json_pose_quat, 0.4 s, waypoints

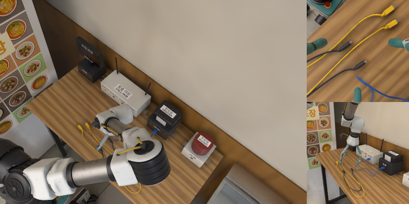R 388 -214 88, -6 28 -96, 99 12 -3, 126, tips 0 -69 200, 60 35 200, -60 34 200. Base. Camera -18 -569 1335, 48 18 -86, 49 -86 10
{"arm": {"position": [0.388, -0.214, 0.088], "rotation": [0.119, -0.657, -0.740, -0.085], "gripper": 0.126, "thumb": [0.000, -0.069, 0.200], "index": [0.060, 0.035, 0.200], "middle": [-0.060, 0.034, 0.200]}, "base": [0.000, 0.000, 0.000]}

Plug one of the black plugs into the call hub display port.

{"arm": {"position": [0.411, -0.197, 0.085], "rotation": [0.109, -0.643, -0.736, -0.180], "gripper": 0.102, "thumb": [0.000, -0.057, 0.200], "index": [0.050, 0.028, 0.200], "middle": [-0.049, 0.028, 0.199]}}
